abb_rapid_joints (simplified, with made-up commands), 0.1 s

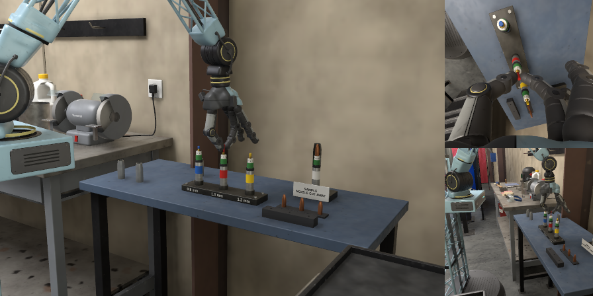R joints 28 28 17 114 -12 35 2, 651 -143 168, 8 0 -100, 99 -11 8, 2, tips 0 -14 176, 30 95 176, 0 12 178, -30 102 174. Torso joints 560. Camera -339 -1160 449, 68 70 -20, 72 -69 0
MoveAbsJ [27.8,27.8,16.9,114.3,-11.9,35.1,2.5], v10, fine, tool0;
g_MoveTo 2.1;
Set_thumb [0.0,-13.6,175.6];
Set_index [30.3,94.8,176.0];
Set_middle [0.0,11.8,177.8];
Set_ring [-30.3,101.9,174.0];
Set_torso [559.7];

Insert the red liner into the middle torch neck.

MoveAbsJ [27.6,28.2,16.6,114.6,-12.1,34.3,2.7], v40, fine, tool0;
g_MoveTo 0.0;
Set_thumb [0.0,-6.3,172.8];
Set_index [30.3,94.7,176.0];
Set_middle [0.0,0.6,173.5];
Set_ring [-30.3,108.7,169.7];
